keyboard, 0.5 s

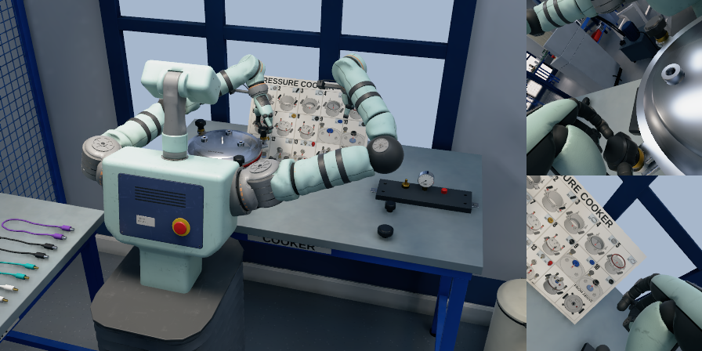R 242 783 1625, 0 100 0, 33 0 94, 28, tips 13 11 90, 13 67 91, 5 36 62. L -7 893 1735, 1 100 0, -51 1 86, 20, tips 14 -17 91, 14 -62 92, 5 -36 54. Base. Camera 1924, -1 52 85, 100 1 0

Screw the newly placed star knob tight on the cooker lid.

R> x1 L> a1 w1 q40 z6 thumb -1 4 0 index -1 -3 0 middle 0 1 1
